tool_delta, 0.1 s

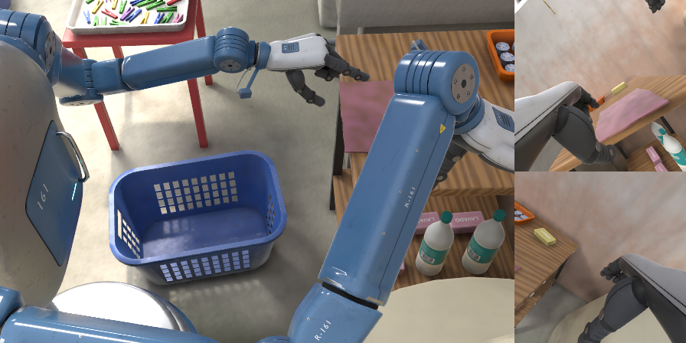R 328 763 563, 0 100 0, 100 0 -1, 136, tips 21 -15 175, 30 148 177, 6 149 178, -18 150 173, -40 147 146. L 146 984 1014, 61 79 0, -79 61 -1, 67, tips 21 -13 177, 22 -140 179, 9 -62 105, -14 -57 94, -30 -55 85. Camera 1830, -4 79 62, 100 5 0

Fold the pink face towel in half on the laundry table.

R500500500500500500500 L500507506506499499499t500498500i500497500m500500500r500500500l500500500
